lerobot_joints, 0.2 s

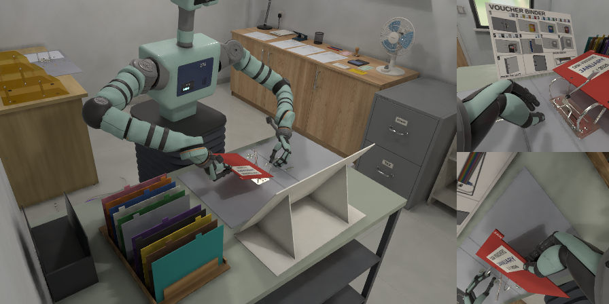R joints 69 77 -77 108 134 -51 139, 467 -169 907, 11 96 -24, -10 -23 -97, 0, tips 12 32 104, 18 41 105, 2 44 105. L joints 39 50 -48 107 63 -37 72, 487 69 838, -12 -70 -70, -99 17 0, 13, tips 13 -26 105, 18 -52 105, 4 -53 105. Torso joints 229. Base. Camera 1146 -902 1601, -58 62 -53, 72 70 3
{"right_j1.pos": 69.2, "right_j2.pos": 77.5, "right_j3.pos": -77.4, "right_j4.pos": 108.0, "right_j5.pos": 134.4, "right_j6.pos": -51.5, "right_j7.pos": 138.7, "right_grip.pos": 0, "right_thumb_x.pos": 11.9, "right_thumb_y.pos": 32.5, "right_thumb_z.pos": 103.9, "right_index_x.pos": 17.6, "right_index_y.pos": 41.4, "right_index_z.pos": 105.2, "right_middle_x.pos": 2.3, "right_middle_y.pos": 43.5, "right_middle_z.pos": 104.9, "left_j1.pos": 39.1, "left_j2.pos": 50.2, "left_j3.pos": -48.4, "left_j4.pos": 107.3, "left_j5.pos": 62.9, "left_j6.pos": -37.4, "left_j7.pos": 71.5, "left_grip.pos": 17, "left_thumb_x.pos": 12.8, "left_thumb_y.pos": -26.4, "left_thumb_z.pos": 104.8, "left_index_x.pos": 17.7, "left_index_y.pos": -52.2, "left_index_z.pos": 105.5, "left_middle_x.pos": 3.5, "left_middle_y.pos": -52.6, "left_middle_z.pos": 105.0, "t1.pos": 228.6, "forward.pos": 0.0, "left.pos": 0.0, "turn_left.pos": 0.0}

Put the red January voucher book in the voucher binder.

{"right_j1.pos": 68.8, "right_j2.pos": 77.1, "right_j3.pos": -77.5, "right_j4.pos": 107.7, "right_j5.pos": 134.3, "right_j6.pos": -51.1, "right_j7.pos": 138.7, "right_grip.pos": 0, "right_thumb_x.pos": 17.3, "right_thumb_y.pos": 52.5, "right_thumb_z.pos": 94.9, "right_index_x.pos": 16.5, "right_index_y.pos": 31.1, "right_index_z.pos": 101.2, "right_middle_x.pos": 3.9, "right_middle_y.pos": 37.2, "right_middle_z.pos": 101.5, "left_j1.pos": 39.1, "left_j2.pos": 50.2, "left_j3.pos": -48.4, "left_j4.pos": 107.3, "left_j5.pos": 62.9, "left_j6.pos": -37.4, "left_j7.pos": 71.5, "left_grip.pos": 17, "left_thumb_x.pos": 12.4, "left_thumb_y.pos": -25.9, "left_thumb_z.pos": 105.2, "left_index_x.pos": 17.7, "left_index_y.pos": -52.4, "left_index_z.pos": 105.5, "left_middle_x.pos": 3.6, "left_middle_y.pos": -52.7, "left_middle_z.pos": 105.4, "t1.pos": 228.7, "forward.pos": 0.0, "left.pos": 0.0, "turn_left.pos": 0.0}
